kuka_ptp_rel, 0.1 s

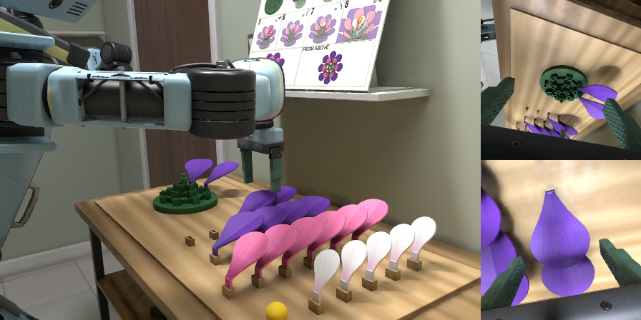R joints 113 51 -84 103 86 -92 51, 519 -268 109, 2 0 -100, -1 100 0, 92. L joints 106 64 -58 127 108 -85 -21, 401 203 225, 2 -44 -90, 100 8 -2, 110. Torso joints 379. Base. Camera 3 -1014 351, 52 83 -21, 84 -53 -4

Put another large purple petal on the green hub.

R: PTP_REL {A1 -0.96, A2 -0.04, A3 -0.30, A4 -0.17, A5 -0.75, A6 0.87, A7 0.20}
